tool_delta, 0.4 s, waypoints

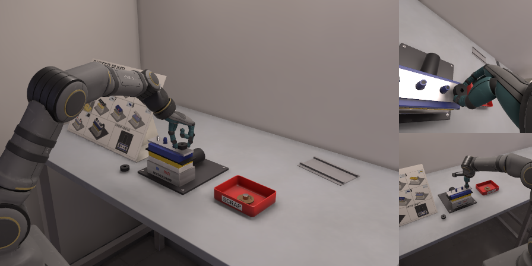R -50 480 1068, -2 100 1, 96 2 29, 13, tips 15 22 104, 13 57 105, 5 38 52. Base. Camera 1459, 0 38 92, 100 0 0

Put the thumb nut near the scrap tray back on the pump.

R500499501498499555501t500499500i500501500m500500500 B500501500
